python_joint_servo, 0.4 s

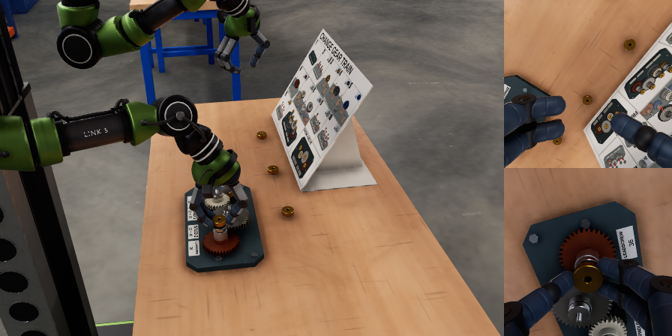R joints -22 -28 116 -23 -54 -142, 332 -160 86, 0 0 -100, -99 15 0, 20, tips 0 -20 145, 12 17 147, -12 16 146. L joints -11 -10 131 -26 -89 -145, 418 202 251, 0 0 -100, 85 52 0, 38, tips 0 28 130, 12 -27 130, -12 -27 131. Torso joints 845. Base. Camera 327 -951 698, 8 84 -53, 99 -10 -2
right.servo_j([-0.378, -0.497, 2.032, -0.410, -0.950, -2.472])
right.gripper.move(0.020)
right.move_thumb(0.000, -0.020, 0.145)
right.move_index(0.012, 0.017, 0.147)
right.move_middle(-0.012, 0.016, 0.146)
left.servo_j([-0.197, -0.182, 2.294, -0.449, -1.559, -2.522])
left.gripper.move(0.038)
left.move_thumb(0.000, 0.028, 0.130)
left.move_index(0.012, -0.027, 0.130)
left.move_middle(-0.012, -0.027, 0.131)
torso.move(0.845)
base.move(0.000, 0.000, 0.000)

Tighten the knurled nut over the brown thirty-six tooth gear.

right.servo_j([-0.519, -0.383, 1.955, -0.699, -1.466, -1.694])
right.gripper.move(0.004)
right.move_thumb(0.000, -0.006, 0.141)
right.move_index(0.012, 0.009, 0.144)
right.move_middle(-0.012, 0.008, 0.144)
left.servo_j([-0.196, -0.182, 2.294, -0.449, -1.559, -2.523])
left.gripper.move(0.037)
